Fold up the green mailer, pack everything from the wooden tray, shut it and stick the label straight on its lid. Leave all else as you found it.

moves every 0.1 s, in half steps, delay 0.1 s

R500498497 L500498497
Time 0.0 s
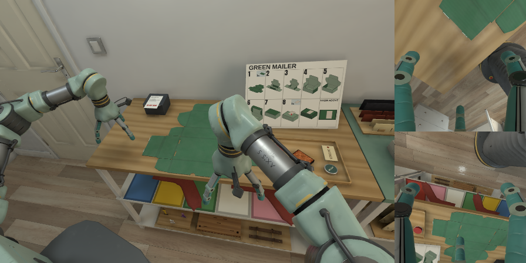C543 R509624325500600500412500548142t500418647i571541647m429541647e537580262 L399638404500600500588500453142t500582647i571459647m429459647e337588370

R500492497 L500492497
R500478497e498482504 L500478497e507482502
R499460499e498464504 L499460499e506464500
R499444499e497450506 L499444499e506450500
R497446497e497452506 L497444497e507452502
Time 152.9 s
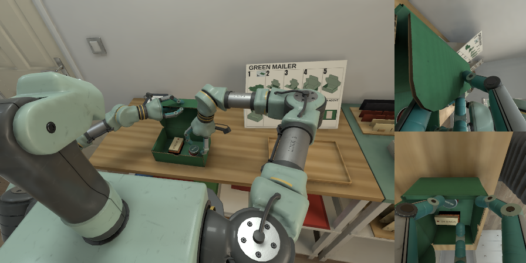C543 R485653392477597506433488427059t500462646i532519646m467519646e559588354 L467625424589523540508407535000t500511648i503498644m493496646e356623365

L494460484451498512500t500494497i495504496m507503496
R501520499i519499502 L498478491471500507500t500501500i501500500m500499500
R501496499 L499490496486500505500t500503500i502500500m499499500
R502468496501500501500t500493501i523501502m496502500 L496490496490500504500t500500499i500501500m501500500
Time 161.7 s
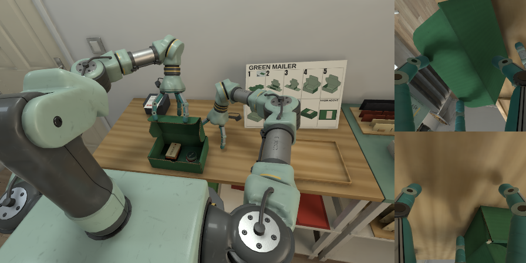C543 R499668417475597497449484415141t500421647i568539647m432539646e549595358 L463619400490588454519547586115t500566647i556468647m444467647e413566384

L498498507506500500500t500492500i493504500m507504500
R499498496 L496498504t500493500i491505500m509505500
L496500498504500499500t500494500i496502500m504502500
L495514486506500497500t500494500i496502500m504502500
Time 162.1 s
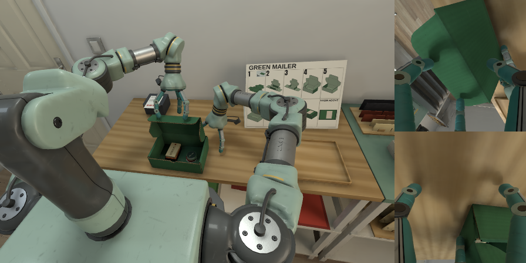C543 R497668413475597497449484416141t500421647i568539647m432539646e551595357 L463619402490589456519545587098t500557647i549472647m450471647e414565383

L494530470509500498500t500503500i497502500m503502500
L493542460511500498500t500498500i488507499m512507499
L492548459516500496500t500499500i498501500m502501500e454544512
L490550460523500495500t500496500e444544508
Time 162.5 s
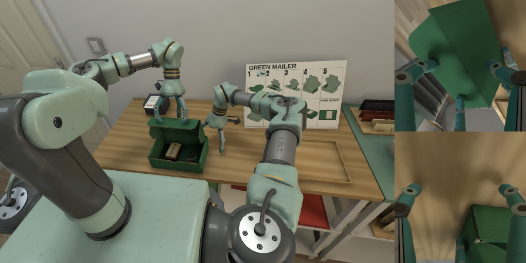C543 R497668413474597497449484416141t500421647i568539647m432539646e551595357 L463624398491592461520540589088t500555647i544474647m456474646e407568384

L490550463531500493500i504498500e442542505
L492548464543500491500i504500500m497500500e442540502
L493548466547500489500m497501500
L493550469549500488500
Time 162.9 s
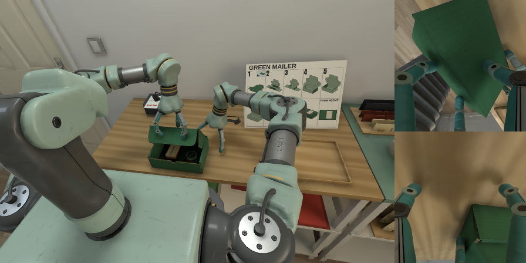C543 R497668413474597497449484416141t500421647i568539647m432539646e551595357 L461634392495598479522521595086t500551647i544473646m456473646e396576385

L494552476544500489500
L495536486529500493500
L497516494513500496500i500502500m500502500
L499502499
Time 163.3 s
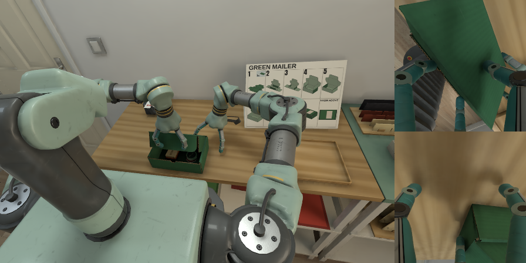C543 R497668413475597497449484416141t500421647i568539647m432539646e551595358 L460642388502600507522492597089t500551647i545473646m454473646e389581385

Lt500497499i497503500m504503500
Lt500494499i492505500m508505500
L497506497504500499500
L496518493514500498500
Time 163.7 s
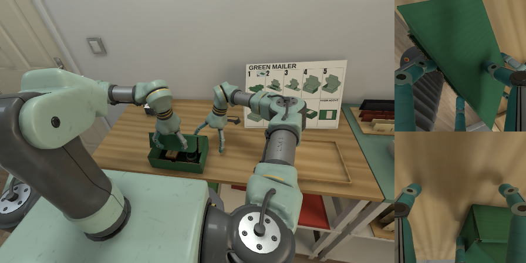C543 R497668413475597497449484416141t500421647i568539647m432539646e551595358 L460643388502600509522491597086t500550646i544474646m456474646e389582385

L493528487523500495500i497503500m503502500
L495534486527500494500t500497500i499502500m501501500
L495534483526500495500t500498501i501501500m500501500
L497534481521500497500t500499501m499500500
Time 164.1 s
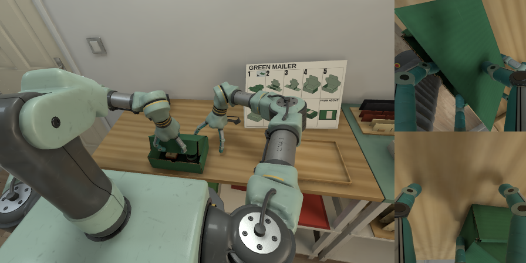C543 R497668413474597497449484416141t500421647i568539647m432539646e551595358 L460647387506597522522478595079t500548646i540475647m460476647e387584385

L497526481503500500500i502501500
L496514484476500506500t500501500i503500500m497500500
L496502490450500513500t500503500i504499500m495499500
L497494497431500517500t500503500i504499500m495499500
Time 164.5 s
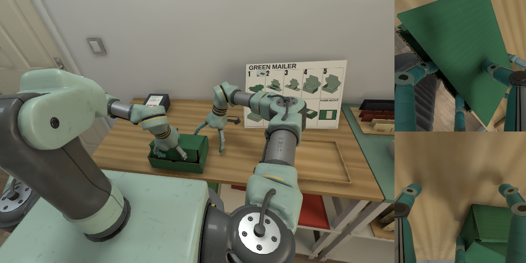C543 R497668413475597497449484416141t500421647i568539647m432539646e551595358 L459652384506597525522474594083t500551647i542474647m459475647e388587385

L499490501424500518500i504500500m496499500
L501490504427500515500i502500500m498499500
L502496509443500512500t500495500i496503500m504502500
L504504513466500507500t500489500m506503500
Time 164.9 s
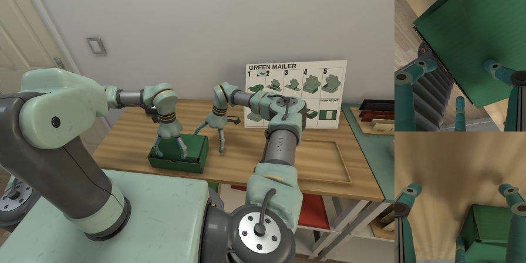C543 R497668413475597497449484416141t500421647i568539647m432539646e551595358 L459651383495598482522519596091t500554647i546473647m454473647e392587386

L504510513493500501500t500488500i490506500m510506500
L502516514516500496500t500488500i490506500m510506500
L501518510534500493500t500488500i490506500m510506500
L500520500546500491500t500490500i489506500m511506500
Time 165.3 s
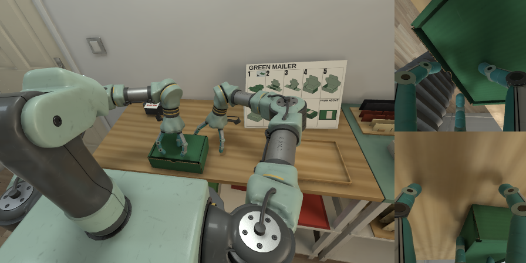C543 R497668413474597497449484416141t500421647i568539647m432539646e551595357 L459652386493596473522528593069t500541646i538478647m462478647e395588386

L498518491547500489500t500497500i494503499m506503499
L498514489540500490500t500491498i486508496m514508496
L498510491526500493500t500484495i480512492m520512492
L499506496t500484495i481511492m519511492
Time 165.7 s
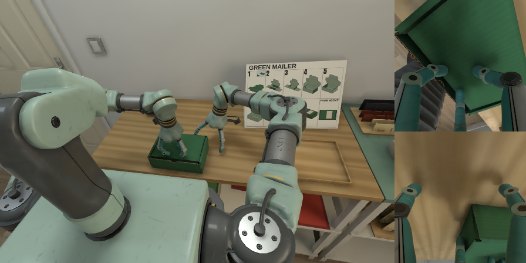C543 R497668413475597497449484416141t500421647i568539647m432539646e551595357 L459656387500600502523498597047t500532646i527484646m473484646e389589386

L500504497t500506502i507496503m493496503
L500500497
Lt500513505
Lt500509503i511493504m489494504
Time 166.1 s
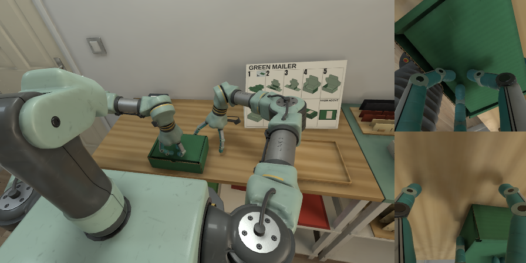C543 R497668413475597497449484416141t500421647i568539647m432539646e551595358 L460656387502600507523493597029t500525644i518490643m482489643e389590386

Li510494504m490494504
Lt500505502i510494504m490494504
Li511494504m490494503
R500494497 L497502497m489494503
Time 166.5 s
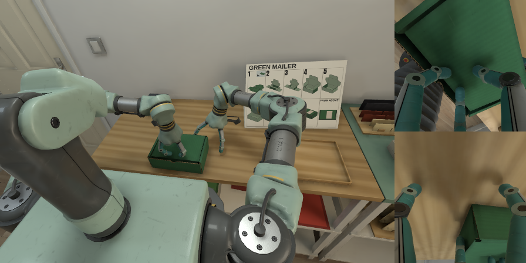C543 R497668413475597497449484416141t500421647i568539647m432539646e551595358 L460656387502600507523493597041t500533647i523487645m477486645e389589386

R500482497e494486503 L497492497t500501500i512494503e503492500
R500464497e494468503 L497474497t500499499i511494503m491495503e501476501
R499446499e494450503 L499454499t500497499i509495502m494497502e501454501
R499438496e494446503 L499438496t500497499i497501499m503502499e501446501
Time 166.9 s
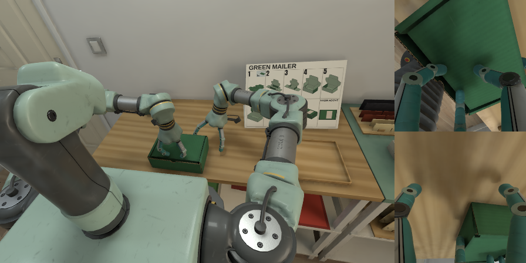C543 R497665413474597497449484416141t500421647i568539647m432539646e551592357 L459654387502600506523494597057t500534648i532481648m468481648e389587386

R499440496e494450503 L499438496i494504498m506504498e503448500
R500442497e494450503 L500440497i493504498m506504498e503450500
R500454497e494460503 L501454499m504502499e503458503
R500456497e494462503 L500456500e503460500
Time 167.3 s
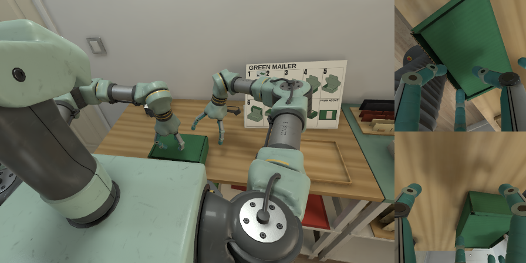C543 R497654413475597497449484416141t500421647i568539647m432539646e551582357 L459643386502600506523493597050t500532647i529483647m471483647e388577385

R500460497e494466503 L500460500e501462501
R500466497e491468502 L499466499e503468500
R500480497 L499480496e503482500
Le504492502
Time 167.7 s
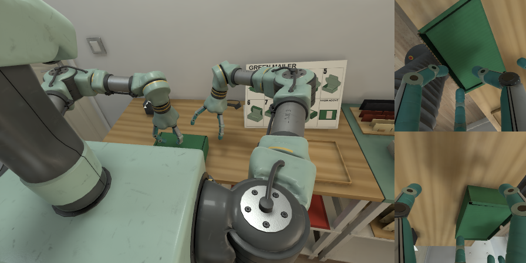C543 R497646413475597497449484416141t500421647i568539647m432539646e551574357 L459635387502600506523493597047t500532647i528484647m473484647e389569385

hold
hold
hold
hold
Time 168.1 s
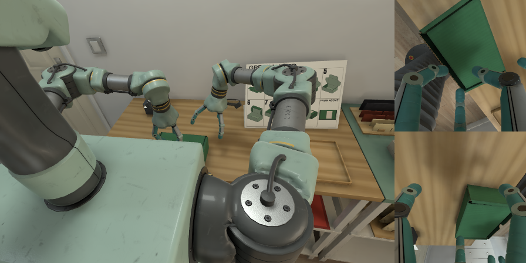C543 R497646413475597497449484416141t500421647i568539647m432539646e551573357 L459635387502600506523493597047t500532647i528484647m473484647e389568386

L456486529514504492500t500498500i498501500m502501500
L412476561529510484500t500494499i493504498m507504498
R497496497 L386478586539516478500t500498499i498501499m502502499
L390488590543518476500t500493498i492505497m508505497
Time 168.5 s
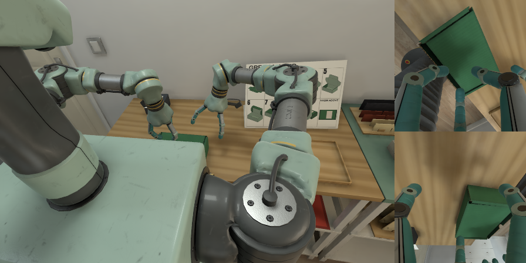C543 R498646413474597497449484416141t500421647i568539647m432539646e551573357 L453633392506599514525484596043t500529647i526485646m475485646e379567383

L402502595546520474500t500499501i500500501m500500501
L415510603551520472500t500498500i497501500m503502500
L423520611554520470500t500501501i501499502m498499502
L428530617556520470500t500497499i497502499m503502499
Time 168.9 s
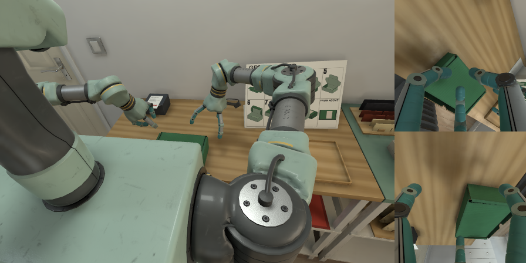C543 R497646413475597497449484416141t500421647i568539647m432539646e551573358 L434633412526588540531453583035t500526646i522487646m478488646e352572369

L434538615556522470500t500499501i500500501m500500501
L439544605556522470500t500497499i496502499m504502499e467584443
L448548586551520472500t500499501i500500501m500500501e488590457
L459554565545518475500t500496498i495503498m505503498e505584473
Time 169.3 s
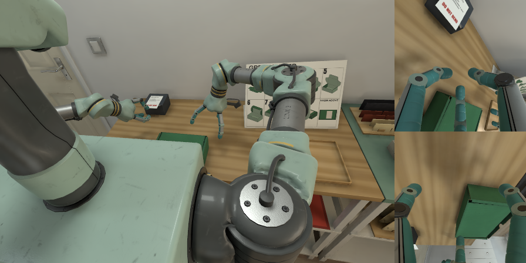C543 R497646413475597497449484416141t500421647i568539647m432539646e551573358 L422639434548562562529422556031t500524646i520488646m480488646e339585356

L468556557541516476500t500501501i501500501m499499501
L475554556539514478500t500498499i496502499m504502499
L482552554539512478500t500501501i501499501m499499501
L491552552535512479500t500498499i497502499m503502499
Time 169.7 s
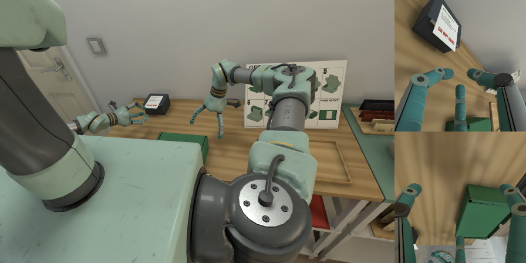C543 R497646413475597497449484416141t500421647i568539647m432539646e551573358 L415649447563536569520407530027t500522646i519489646m482489646e341597354

L501546551525510485500t500501500i500500501m500500501
L511534550513506493500t500500501i502499501m498499501
L513518537i502499501
hold
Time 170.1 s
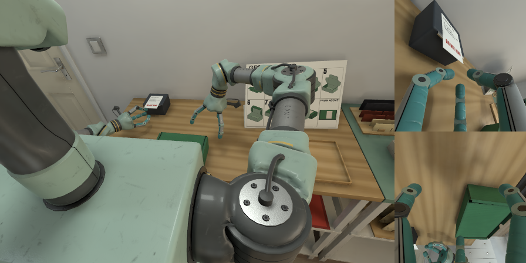C543 R497646413475597497449484416141t500421647i568539647m432539646e551573358 L414658458571517568512402513026t500522646i518490646m483490646e355607361

hold
hold
hold
hold
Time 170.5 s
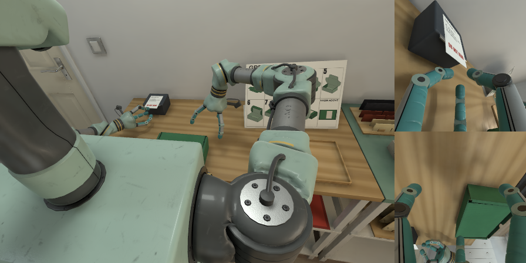C543 R497646413475597497449484416141t500421647i568539647m432539646e551573357 L415659460571517569512401512028t500522647i519489646m481489647e359608363

hold
R503498497 L504494499
hold
hold
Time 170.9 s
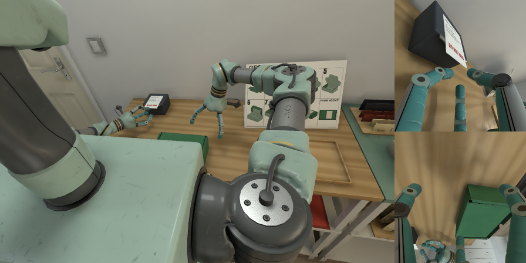C543 R497646413475597497449484416141t500421647i568539647m432539646e551573357 L415659460571517569512401512028t500522647i519489646m481489647e359608363

hold
L505496520
L508496544
R503498497 L513494553
L514494542
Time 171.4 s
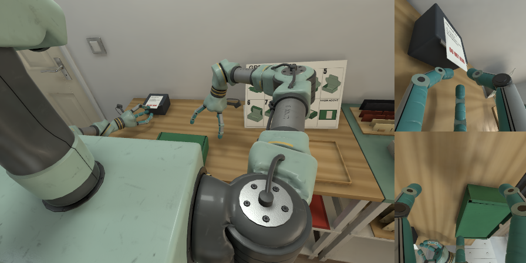C543 R497646413475597497449484416141t500421647i568539647m432539646e551573357 L415659464571517569512401512028t500522647i519489646m481489647e364609366

L510494523
hold
L500494497
hold
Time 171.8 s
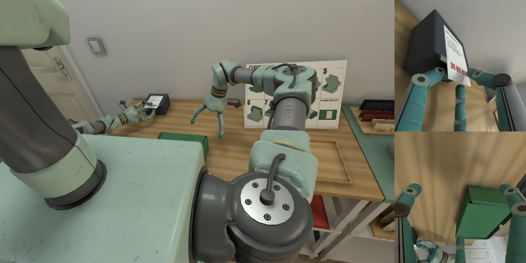C543 R497646413475597497449484416141t500421647i568539647m432539646e551573357 L417659471571517568512401512028t500522647i519489646m481489647e375610371

Lt500495500i497502500m504502500
Lt500494500i496502500m505503500
Lt500494500i496502500
Lt500499500i499500500m501501500
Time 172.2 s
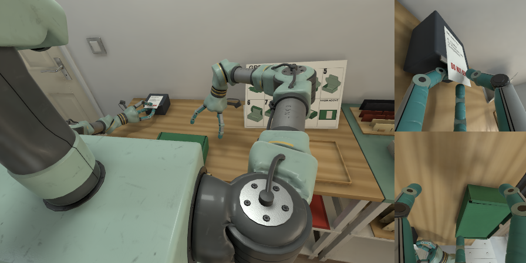C543 R497646413475597497449484416141t500421647i568539647m432539646e551573357 L417659471571517569512401512022t500518647i517490647m483490647e375610371

L503494494t500495498i494504498m506504497
Lt500499500i498501500m502501500
Lt500496498i496503498m505502498
Lt500498501i499501501m501500501
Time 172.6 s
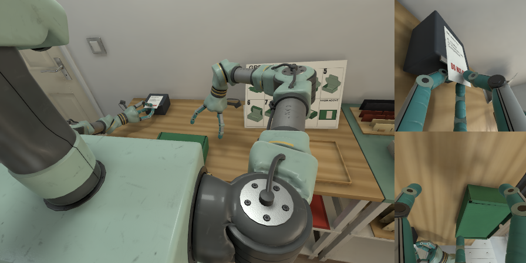C543 R497646413475597497449484416141t500421647i568539647m432539646e551573357 L417659471571517569512401512012t500514646i512493646m488493645e375610371

Lt500496501i497502501m503502501
Lt500497501
Lt500495500i496502500m503502500
Lt500500499i495503500m505503500
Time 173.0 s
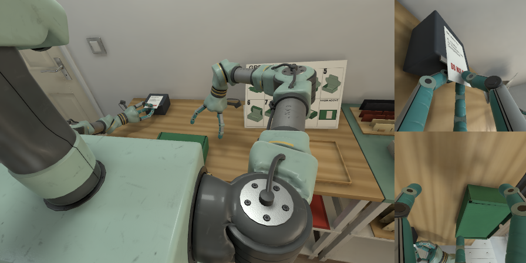C543 R497646413475597497449484416141t500421647i568539647m432539646e551573357 L417659471571517569512401512007t500511647i510494647m490494647e375610371

Li495503500
Li495503500m505503500
Lt500492497i492504495m508504495
Lt500484492i483509487m517509487
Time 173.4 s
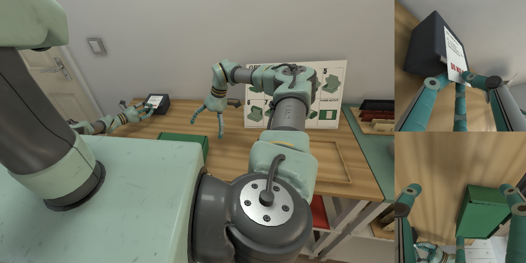C543 R497646413475597497449484416141t500421647i568539647m432539646e551573357 L417659471571517569512401512002t500512647i507496648m493496648e375610371

Lt500477487i475514478m525514478
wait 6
R499496496
hold
hold
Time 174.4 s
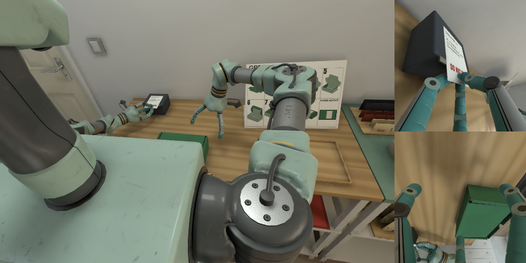C543 R497646413475597497449484416141t500421647i568539647m432539646e551573357 L417659471571517569512401512000t500508646i505497646m495497646e375610371

hold
R502494493501498499500t500504500i497498500m503498500 L500482492
R503492492502494496500t500504501i495497502m505497502 L499468490
R503490489502492493500t500511503i485492504m515491504 L498448486
R502492487502490493500t500505500i495497500m505497500 L497432481
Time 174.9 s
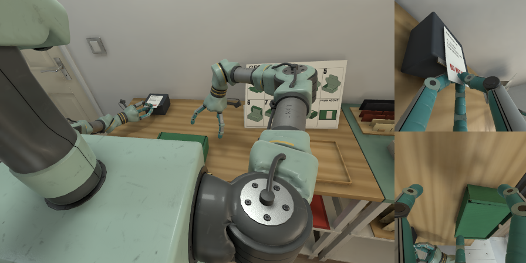C543 R497645413476597497450485415135t500424647i566538647m435538647e551572357 L417657471571517569512401512000t500508646i505497646m495497646e372608370

R501492486502490493500t500508498i494497498m505497498 L494412473
R502492487503492494500t500505498i497498498 L496400466
R502490487503492494500t500507499i495497499m501499499 L499416452
R503492489503492494500t500507500i495497499m504498500 L507446437500502500500
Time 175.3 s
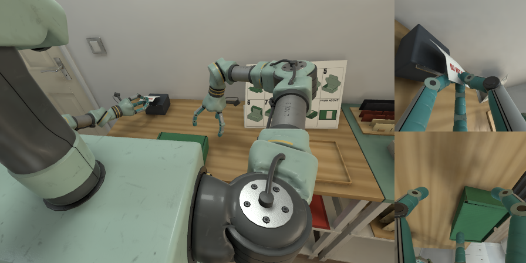C543 R497644411480598497454488412116t500434647i556533647m443533647e551570358 L416643467570517569512401512000t500508646i505497646m495497646e356598367

R503492489502492493500t500508500i497498499m505497500 L522474420
R503492489502492493500t500508500i494497500m508496500 L538488408
R502492490500492494500t500507500m509495500 L552496406
R502492490502492496500t500505500i495497500m505497500 L558500412501502499500
